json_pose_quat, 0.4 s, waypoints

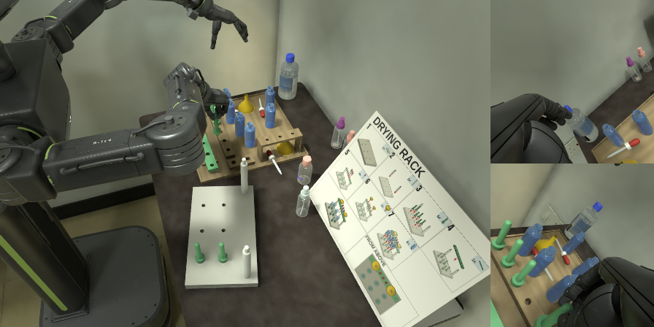R 500 89 129, 0 1 -100, 91 42 1, 4, tips 12 30 104, 20 47 106, 5 44 104, -9 35 48, -18 35 44. L 580 244 264, 10 -9 -99, -99 1 -10, 81, tips 13 10 103, 18 -89 104, 3 -90 105, -11 -90 102, -24 -88 86. Base. Camera 383 -762 875, 15 65 -75, 97 -24 -1
{"right": {"position": [0.500, 0.089, 0.129], "rotation": [0.000, -0.536, -0.844, -0.004], "gripper": 0.004, "thumb": [0.012, 0.030, 0.104], "index": [0.020, 0.047, 0.106], "middle": [0.005, 0.044, 0.104], "ring": [-0.009, 0.035, 0.048], "little": [-0.018, 0.035, 0.044]}, "left": {"position": [0.580, 0.244, 0.264], "rotation": [0.003, -0.701, 0.710, -0.068], "gripper": 0.081, "thumb": [0.013, 0.010, 0.103], "index": [0.018, -0.089, 0.104], "middle": [0.003, -0.090, 0.105], "ring": [-0.011, -0.090, 0.102], "little": [-0.024, -0.088, 0.086]}, "base": [0.000, 0.000, 0.000]}

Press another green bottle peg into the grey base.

{"right": {"position": [0.469, -0.004, 0.130], "rotation": [-0.002, -0.537, -0.844, -0.013], "gripper": 0.000, "thumb": [0.015, 0.043, 0.100], "index": [0.018, 0.037, 0.102], "middle": [0.005, 0.043, 0.103], "ring": [-0.009, 0.036, 0.047], "little": [-0.018, 0.035, 0.043]}, "left": {"rotation": [0.004, -0.701, 0.710, -0.068]}}
